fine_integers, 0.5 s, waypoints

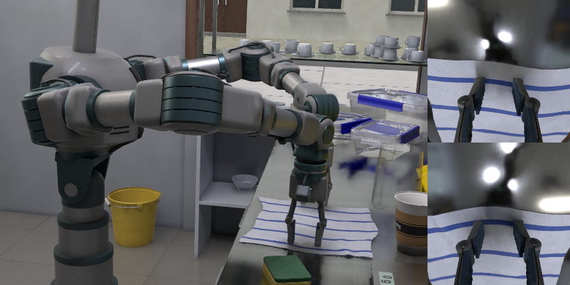R 534 -132 24, -1 0 -100, -100 4 1, 41. L 543 115 26, -1 0 -100, 100 -3 -1, 39. Base. Camera 565 -1333 501, -18 96 -24, 98 19 3
53370,-13194,2422,21748,-22588,-83,4129,54329,11519,2620,-22472,-21847,36,3893,0,0,0

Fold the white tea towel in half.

53310,-13260,929,21748,-22594,-47,3859,54307,11502,1159,-22512,-21884,2,3894,4,-3,-2
